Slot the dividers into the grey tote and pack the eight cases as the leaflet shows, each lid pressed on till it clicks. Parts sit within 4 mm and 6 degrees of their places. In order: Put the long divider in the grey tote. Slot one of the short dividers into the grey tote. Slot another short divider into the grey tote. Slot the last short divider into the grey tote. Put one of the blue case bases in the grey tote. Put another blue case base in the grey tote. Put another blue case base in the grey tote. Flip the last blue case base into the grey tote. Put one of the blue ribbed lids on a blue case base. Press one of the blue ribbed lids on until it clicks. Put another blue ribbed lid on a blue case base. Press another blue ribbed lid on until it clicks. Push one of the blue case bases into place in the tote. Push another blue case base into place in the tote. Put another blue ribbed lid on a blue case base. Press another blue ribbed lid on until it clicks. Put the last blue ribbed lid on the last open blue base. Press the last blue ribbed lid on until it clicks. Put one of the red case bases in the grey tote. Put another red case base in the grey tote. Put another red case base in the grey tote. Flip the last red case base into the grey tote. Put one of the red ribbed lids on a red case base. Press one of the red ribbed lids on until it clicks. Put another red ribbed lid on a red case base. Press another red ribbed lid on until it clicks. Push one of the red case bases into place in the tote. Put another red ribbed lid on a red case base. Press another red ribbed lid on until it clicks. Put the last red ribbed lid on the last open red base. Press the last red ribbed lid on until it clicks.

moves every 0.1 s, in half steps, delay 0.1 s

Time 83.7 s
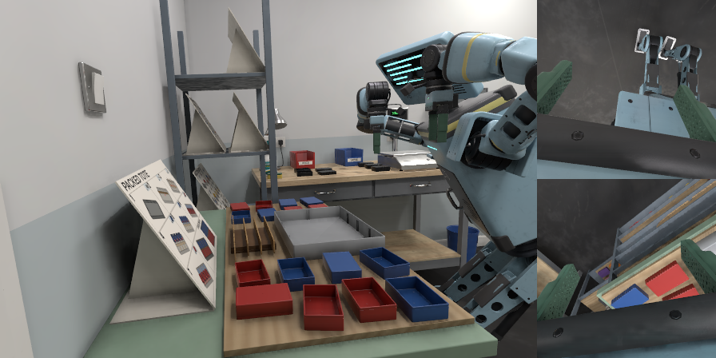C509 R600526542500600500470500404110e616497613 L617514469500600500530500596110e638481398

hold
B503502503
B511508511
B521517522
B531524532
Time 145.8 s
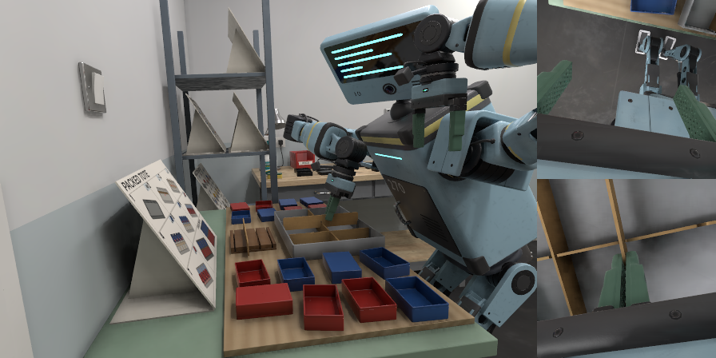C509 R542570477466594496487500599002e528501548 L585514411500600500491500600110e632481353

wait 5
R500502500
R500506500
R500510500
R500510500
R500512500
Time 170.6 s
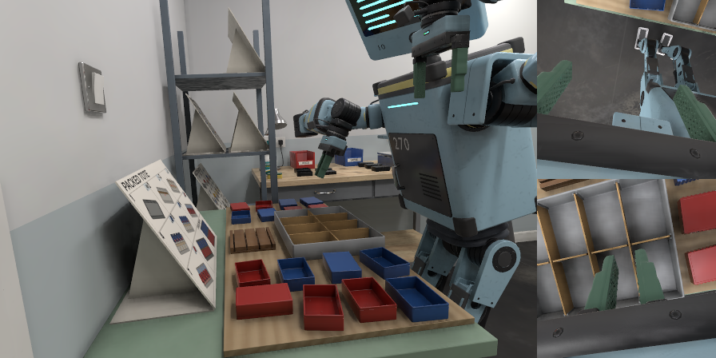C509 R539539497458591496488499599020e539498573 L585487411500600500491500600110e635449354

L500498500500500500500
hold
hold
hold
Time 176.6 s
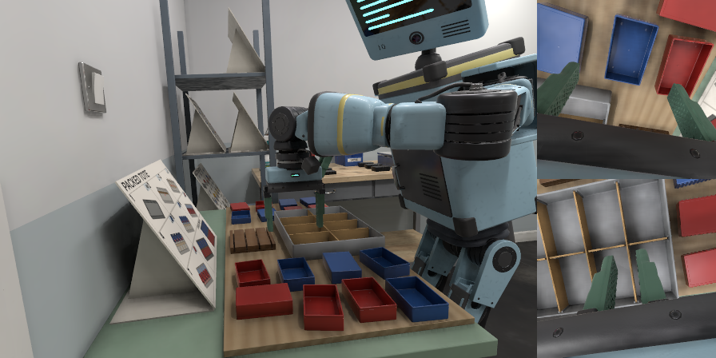C509 R539539499459591495482498598024e539497575 L512553410500600500401500489096e574501365

R488504534507470492500 L500520500
R486504535507470492500 L498520501500500500489
R486504535507468492500 L497520500
R488504534508468494500 L499520498500500500489
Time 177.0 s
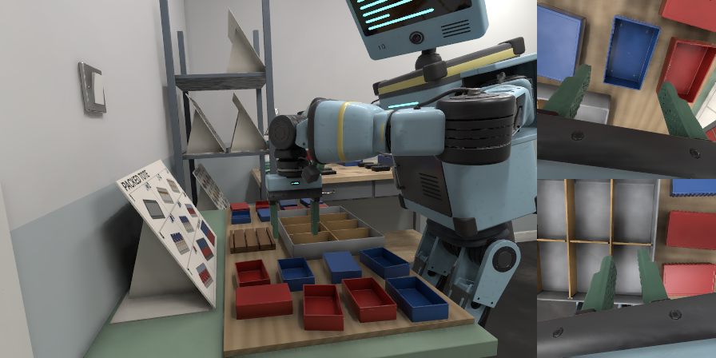C509 R536540507466594491460494591024e543495587 L512557410501600500401501489073e575503365

R488504534510470493500 L499522498
R486504535509470491500 L499520498500500500489
R487504537507468492500 L498520501
R489504535507468492504 L498520501500500500489
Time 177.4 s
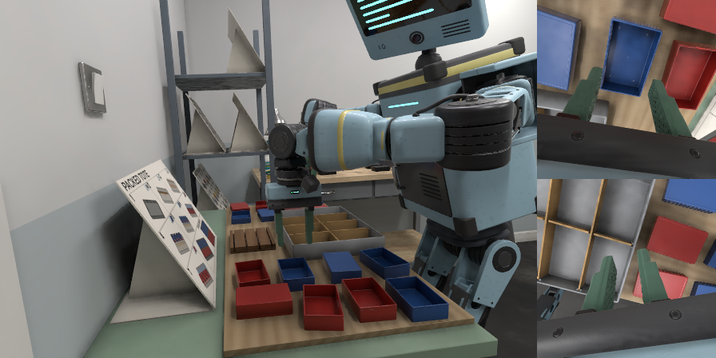C509 R533541514474596490439492579024e548495596 L512562410501600500401501489051e575505365

R487504537509468491500 L497522500
R487504537509468491500 L496524498500500500493
R486504535508468494500 L497526500
R486504535508468494500 L500526500
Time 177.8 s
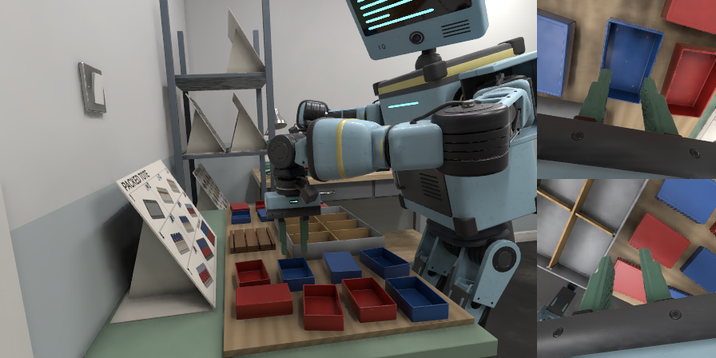C509 R530542522482598490421492561028e553495603 L511567410501600500401501489032e574507366

R485504538509468491500 L500526500
R487504539509468491500 L500524500
R487504539507470492500 L500522500
R488504538508470494500e512490513 L500522500501500502503
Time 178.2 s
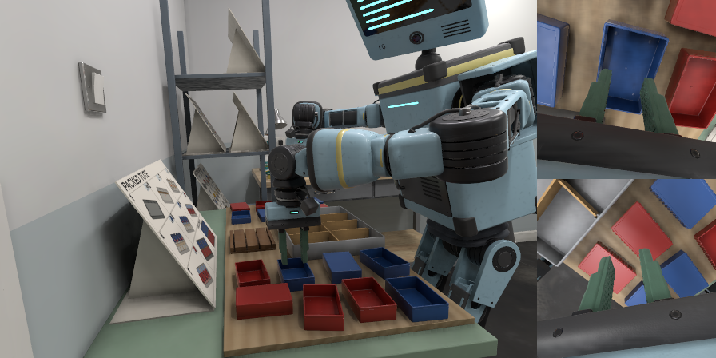C509 R527543531490599492408494540028e557495607 L511572410501600500401501489032e574509367

R488502538508468494500 L500522500
R487502537507468492504 L500520500500500500497
R488504534507472492500 L500520500
R488504531508476494497 L500518500
